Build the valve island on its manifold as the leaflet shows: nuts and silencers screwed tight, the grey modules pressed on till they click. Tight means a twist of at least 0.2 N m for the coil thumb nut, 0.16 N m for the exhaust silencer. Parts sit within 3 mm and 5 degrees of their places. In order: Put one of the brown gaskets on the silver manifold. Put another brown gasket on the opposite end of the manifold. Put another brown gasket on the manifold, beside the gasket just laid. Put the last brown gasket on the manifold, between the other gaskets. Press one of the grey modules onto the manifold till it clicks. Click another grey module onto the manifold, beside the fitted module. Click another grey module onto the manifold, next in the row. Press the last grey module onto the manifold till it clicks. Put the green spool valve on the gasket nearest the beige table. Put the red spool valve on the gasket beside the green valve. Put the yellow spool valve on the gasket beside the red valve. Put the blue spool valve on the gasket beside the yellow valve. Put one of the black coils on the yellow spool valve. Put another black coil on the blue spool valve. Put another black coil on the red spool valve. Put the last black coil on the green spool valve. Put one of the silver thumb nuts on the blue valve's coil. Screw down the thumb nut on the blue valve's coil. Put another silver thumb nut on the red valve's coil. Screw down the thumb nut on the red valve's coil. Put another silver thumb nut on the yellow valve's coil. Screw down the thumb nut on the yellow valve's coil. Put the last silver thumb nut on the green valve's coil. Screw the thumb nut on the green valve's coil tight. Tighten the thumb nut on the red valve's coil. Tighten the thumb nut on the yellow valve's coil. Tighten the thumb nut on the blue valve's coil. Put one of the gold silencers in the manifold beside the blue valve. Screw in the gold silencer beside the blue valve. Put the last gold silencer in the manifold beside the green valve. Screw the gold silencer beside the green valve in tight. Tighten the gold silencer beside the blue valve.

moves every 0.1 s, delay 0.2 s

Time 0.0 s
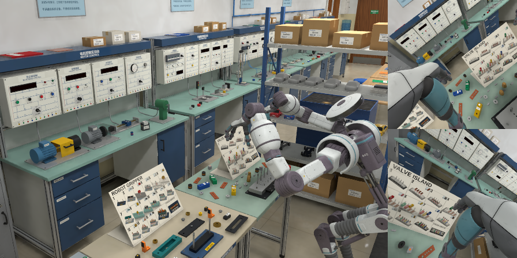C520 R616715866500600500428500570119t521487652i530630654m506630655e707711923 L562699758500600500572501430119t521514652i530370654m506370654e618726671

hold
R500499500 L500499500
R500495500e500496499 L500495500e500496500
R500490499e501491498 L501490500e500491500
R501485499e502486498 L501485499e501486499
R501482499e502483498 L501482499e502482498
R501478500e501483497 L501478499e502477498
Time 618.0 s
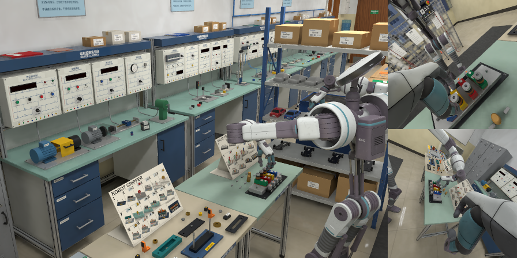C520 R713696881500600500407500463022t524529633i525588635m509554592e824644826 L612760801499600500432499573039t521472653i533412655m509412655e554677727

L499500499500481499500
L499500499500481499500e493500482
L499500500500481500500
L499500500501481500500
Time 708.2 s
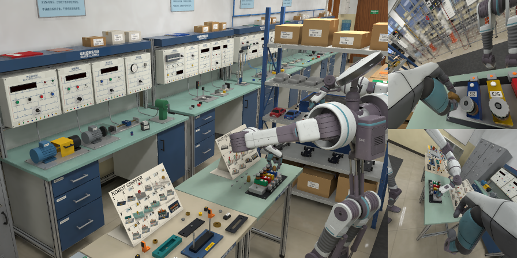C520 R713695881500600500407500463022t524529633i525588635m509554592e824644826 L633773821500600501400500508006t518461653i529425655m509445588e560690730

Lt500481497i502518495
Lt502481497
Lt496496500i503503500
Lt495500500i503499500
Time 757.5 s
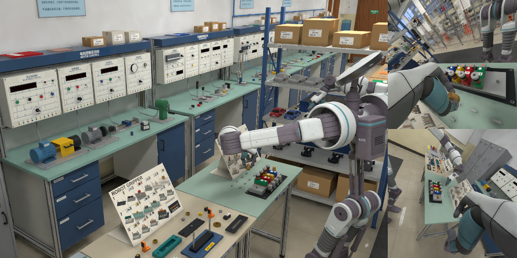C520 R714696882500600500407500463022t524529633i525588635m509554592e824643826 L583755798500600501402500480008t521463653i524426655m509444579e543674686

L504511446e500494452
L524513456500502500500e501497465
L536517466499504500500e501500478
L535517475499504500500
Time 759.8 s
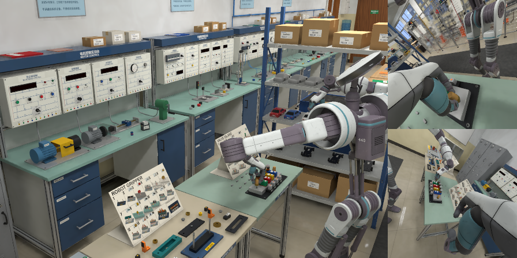C520 R713695881500600500407500463022t524529633i525588635m509554592e824644826 L594769764500600500402500482008t521463653i524426655m509444579e543675663

L501505500
L500504500
L500503500
L500503500
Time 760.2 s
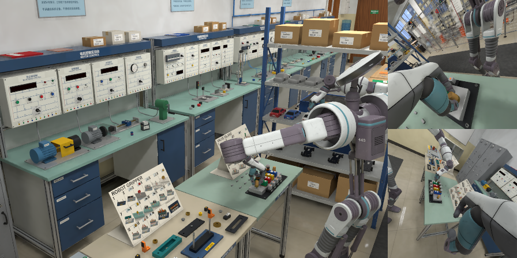C520 R713695881500600500407500463022t524529633i525588635m509554592e824644826 L594772764500600500402500482008t521463653i524426655m509444579e543676663

L500502500
L500500500
hold
hold
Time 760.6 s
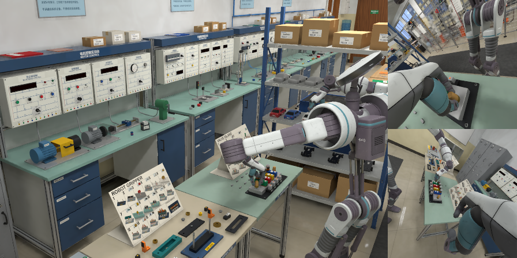C520 R714695881500600500407500463022t524529633i525588635m509554592e824644826 L594772764500600500402500482008t521463653i524426655m509444579e543676663

hold
Lt503485496
hold
hold
hold
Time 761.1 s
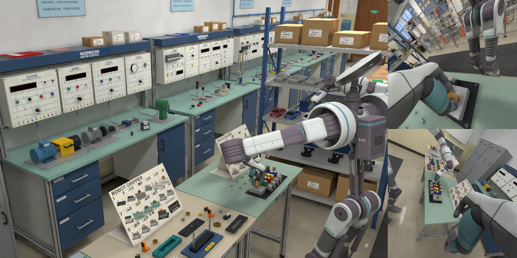C520 R713695881500600500407500463022t524529633i525588635m509554592e824644826 L594772764500600500402500482008t521463653i524426655m509444579e543676663

L500502500
L500503500
L500503499
L500500500
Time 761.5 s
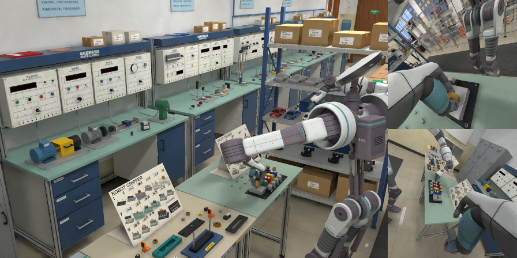C520 R713695881500600500407500463022t524529633i525588635m509554592e824644826 L594772764500600500402500482008t521463653i524426655m509444579e543676663

hold
hold
hold
hold
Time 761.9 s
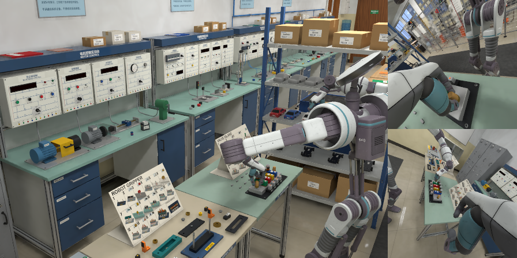C520 R713695881500600500407500463022t524529633i525588635m509554592e824644826 L594772765500600500402500482008t522463653i524426655m509444579e543676663

hold
L500498499
L500495499
L500494500
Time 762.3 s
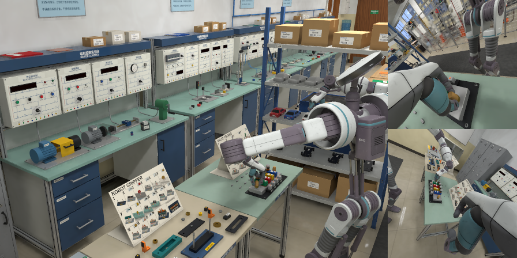C520 R713695881500600500407500463022t524529633i525588635m509554592e824644826 L594772764500600500402500482008t522463653i524426655m509444579e543676663

L500494501
hold
hold
hold
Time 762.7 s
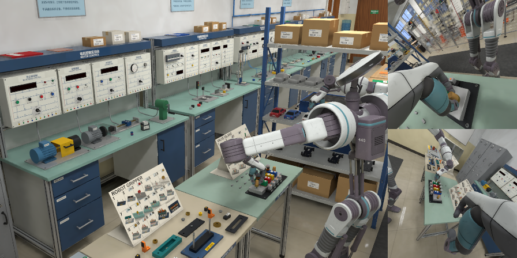C520 R713695881500600500407500463022t524529633i525588635m509554592e824644826 L594770764500600500402500482008t522463653i524426655m509444579e543675663

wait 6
L501500500499500501500
L502502501
L502504501
L501506500
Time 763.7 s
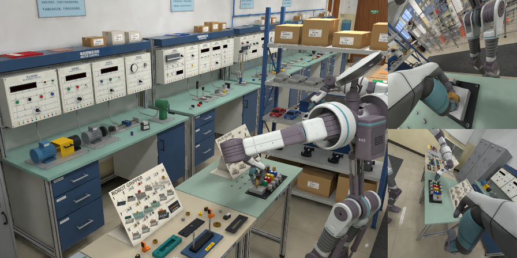C520 R713695881500600500407500463022t524529633i525588635m509554592e824644826 L594770764500600500402500482008t522463653i524426655m509444579e543676663

L500505500
L500504500
hold
L500502500
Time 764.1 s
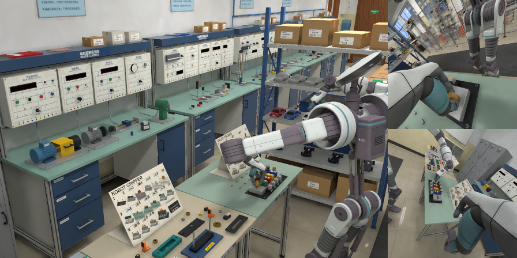C520 R713695881500600500407500463022t524529633i525588635m509554592e824644826 L594772765499600499402499482008t522463653i524426655m509444579e543677664

L500502500
L500503500
L500502500
L500500500
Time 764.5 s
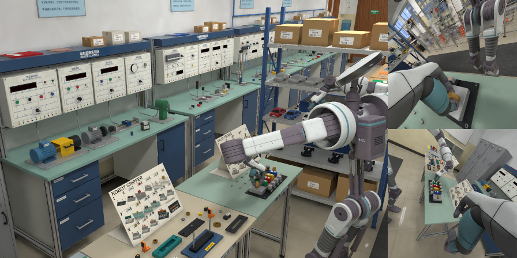C520 R713695881500600500407500463022t524529633i525588635m509554592e824644826 L594773765499600499402499482008t522463653i524426655m509444579e543677664

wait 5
Lt501487497i502513496m500500501
Lt500498499i500501499m500500502
Lt500505500i500495500m500500503
Lm500500503
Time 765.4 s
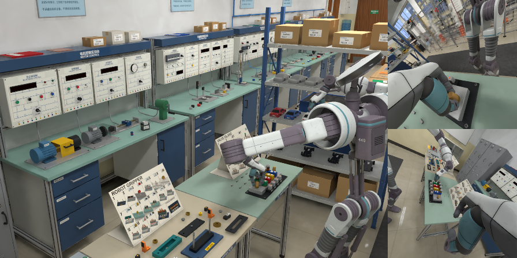C520 R713695881500600500407500463022t524529633i525588635m509554592e824644826 L594773765499600499402499482009t522464653i524426655m509444580e543677664

Lm500500503
Lm500500503
hold
Lt500497500i500503500m500500502
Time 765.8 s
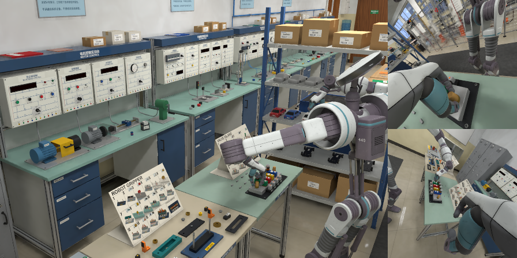C520 R713695881500600500407500463022t524529633i525588635m509554592e824644826 L594773765499600499402499482015t522468653i524421655m509444584e543677664

Lt501491499i501509499
Lt502484497i502516496
Lt502483497i502516496m500500501
Lt498484496i503516495
Lt497484496
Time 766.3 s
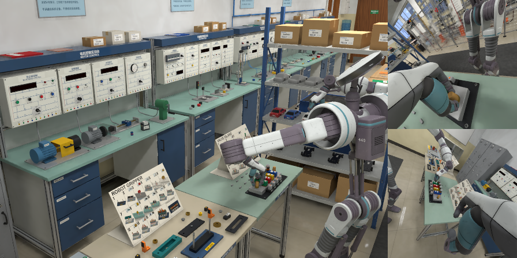C520 R713695881500600500407500463022t524529633i525588635m509554592e824644826 L594773765499600499402499482009t522464653i524425655m509444586e543677664

Lt497484496i504516495m500500501
Lt497483496i504517495
Lt498482497i504517495
Lt499481497i503518495
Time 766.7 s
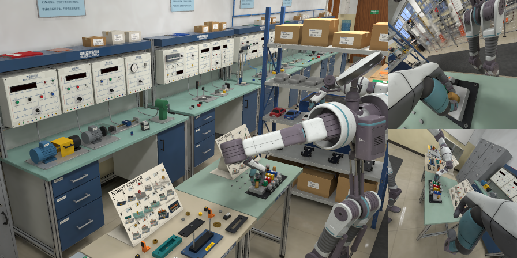C520 R713695881500600500407500463022t524529633i525588635m509554592e824644826 L594773764499600499402499482007t519463653i526426655m509444587e543677664

Lt500480497
Li500518494
Lt504482497i498517494
Lt496499499i504501499
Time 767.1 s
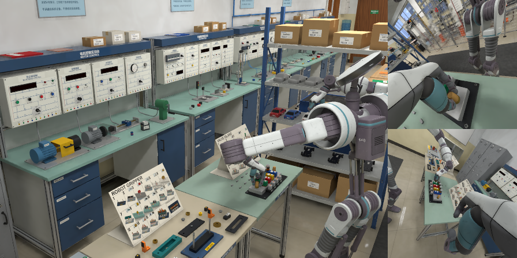C520 R713695881500600500407500463022t524529633i525588635m509554592e824644826 L594773764499600499402499482001t510459654i534430656m509444587e543677664

Lt495502500i504498500
Lt497504500i503497500
Lt503507500i497494500
Lt510509500i490492500
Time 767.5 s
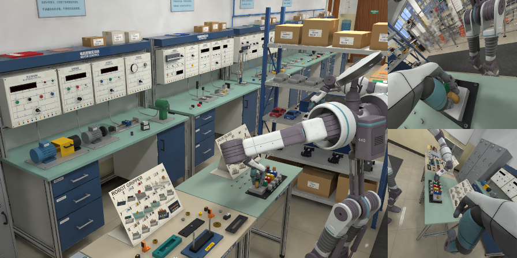C520 R713695881500600500407500463022t524529633i525588635m509554592e824644826 L594773764499600499402499482000t506457653i539431655m509444587e543677664

Lt515508500i486492500
Lt513504500i489497500
Lt508496499i494505499
Lt504487498i499513497
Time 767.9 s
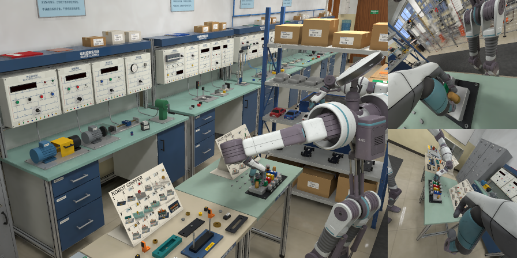C520 R713695881500600500407500463022t524529633i525588635m509554592e824644826 L594773765499600499402499482013t517467653i528422655m509444587e543677664

Lt502483497i501516496
Lt498484496i502516495
Li503516495
Lt498484496i504516495
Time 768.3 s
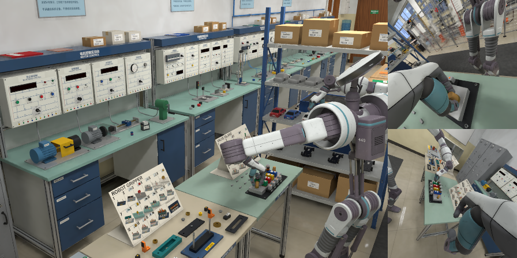C520 R713695881500600500407500463022t524529633i525588635m509554592e824644826 L594773765499600499402499482008t521463653i524426655m509444587e543677664

Lt498483496i505516495
Lt498482496i505517495
Lt499481497
Lt500481497i502518495
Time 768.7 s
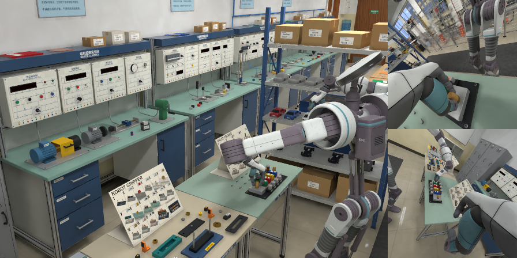C520 R713695881500600500407500463022t524529633i525588635m509554592e824644826 L594773764499600499402499482007t518463653i527426655m509444587e543677664

Lt501481497i500518495
Lt503482497
Lt497498500i503502499
Lt495501500i504499499
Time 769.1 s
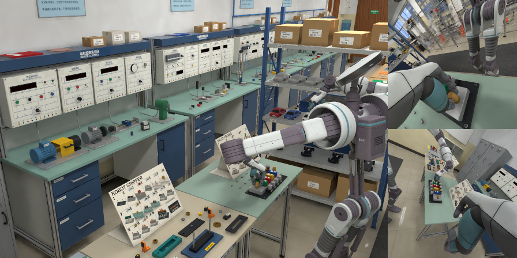C520 R713695881500600500407500463022t524529633i525588635m509554592e824644826 L594773764499600499402499482000t510458653i536431656m509444587e543677664

Lt496502500i504498500
Lt500505500i499495500
Lt508508500i493492500
Lt514509500i487492500
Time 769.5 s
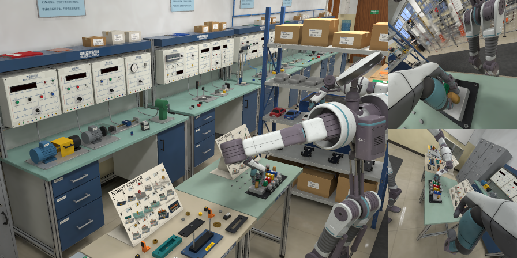C520 R713695881500600500407500463022t524529633i525588635m509554592e824644826 L594773765499600499402499482000t504458653i540431655m509444587e543677664

Lt514507500i487494500
Lt510500499i492501499
Lt505490498i497510498
Lt503484497i501516497
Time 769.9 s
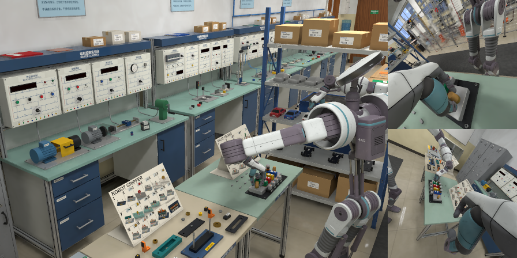C520 R713695881500600500407500463022t524529633i525588635m509554592e824644826 L594773765499600499402499482013t518467653i528422655m509444587e543677664

Lt499484497i502516496
Lt498484496
Lt498484496i504515495
Lt498483496i504516495
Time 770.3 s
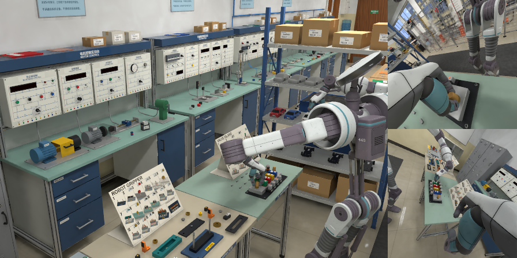C520 R713695881500600500407500463022t524529633i525588635m509554592e824644826 L594773765499600499402499482008t521464653i524426655m509444587e543677664

Lt498482496i504516495
Li503517495
Lt499481497i503517495
Lt500481497i501518495
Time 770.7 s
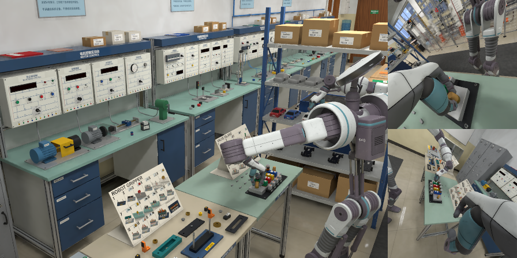C520 R713695881500600500407500463022t524529633i525588635m509554592e824644826 L594773764499600499402499482006t517462653i528427655m509444587e543677664

Lt502481497
Lt496496499i503503499
Lt496499500i504501499
Lt495501500i505499499
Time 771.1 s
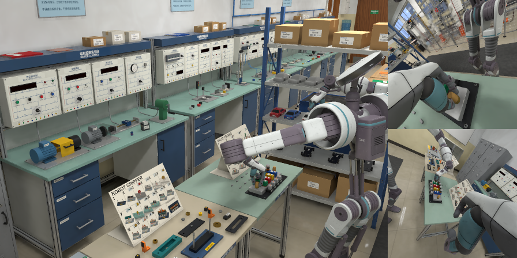C520 R713695881500600500407500463022t524529633i525588635m509554592e824644826 L594773764499600499402499482000t509458653i535431656m509444587e543677664

L500501501t499503500i502497500
Lt505507500i496493500
Lt512509500i489492500
Lt515508500i486493500
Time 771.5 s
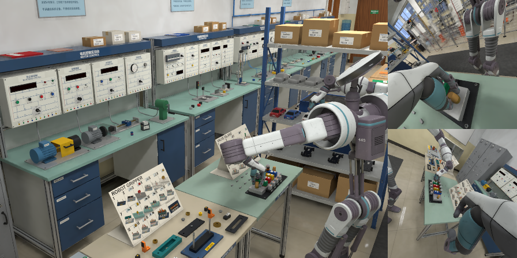C520 R713695881500600500407500463022t524529633i525588635m509554592e824644826 L594773765499600499402499482001t504458653i540430655m509444587e543677664

Lt511503500i489498500
Lt506494499i495506499
Lt504486497i500514497
Lt503483496i502516496
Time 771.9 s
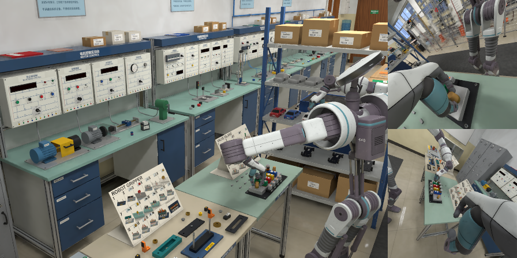C520 R713695881500600500407500463022t524529633i525588635m509554592e824644826 L594773765499600499402499482013t520467653i526422655m509444587e543677664

Lt499484496i502516495
Lt498484496i503516495
Lt498484496i504516495
Lt498483496i505516495
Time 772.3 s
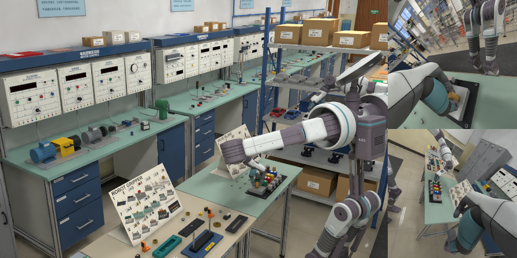C520 R713695881500600500407500463022t524529633i525588635m509554592e824644826 L594773765499600499402499482008t521464653i524426655m509444587e543677664

Lt499482497i504517495
Lt500481497i503517495
Lt500481497i501517495
Lt502481497i500518495
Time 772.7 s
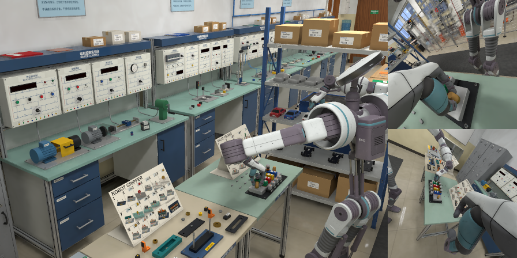C520 R713695881500600500407500463022t524529633i525588635m509554592e824644826 L594773765500600499402499482005t515462653i530427655m509444587e543677664

hold
Lt496498500i503502499
Lt495502500i504498499
Lt496503500i502497500
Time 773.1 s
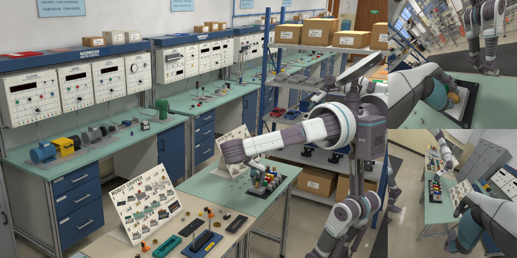C520 R713695881500600500407500463022t524529633i525588635m509554592e824644826 L594773764499600499402499482000t509456653i537432656m509444587e543677664

Lt502506500i498494500
Lt509509500i491492500
Lt515509500i487492500
Lt513505500i488496500
